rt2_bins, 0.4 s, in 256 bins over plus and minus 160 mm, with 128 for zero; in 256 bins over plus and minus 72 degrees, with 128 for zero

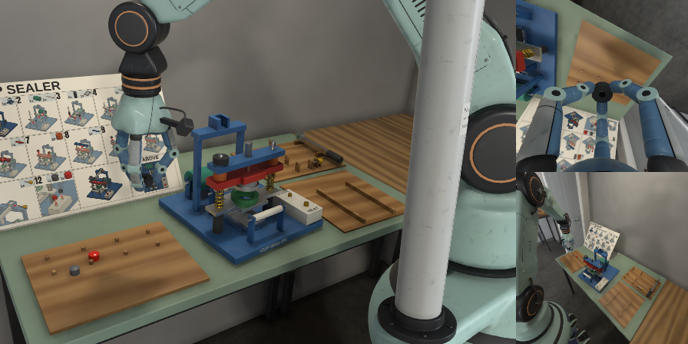R 369 343 197, 1 1 -100, 15 99 1, 25, tips 0 -20 146, 18 10 146, -17 10 146. Base. Camera -325 650 571, 71 -57 -43, -60 -80 7

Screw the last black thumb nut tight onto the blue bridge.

0 132 89 159 128 128 157 236 128 128 128 128 128 128 128 128 128 128 128 128
